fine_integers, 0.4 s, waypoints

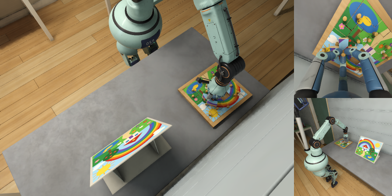R 556 -27 86, 0 0 -100, -10 99 0, 7, tips 0 -10 147, 10 6 147, -11 7 147. Base. Camera 679 -517 932, -34 25 -91, 63 78 -2
55633,-2664,8600,1588,-31367,-14,743,0,-1049,14698,1041,632,14711,-1064,651,14721,0,0,0

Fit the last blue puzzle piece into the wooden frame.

56373,2875,8597,8477,-30303,-62,0,0,-408,14408,304,224,14357,-346,255,14333,1,-16,0
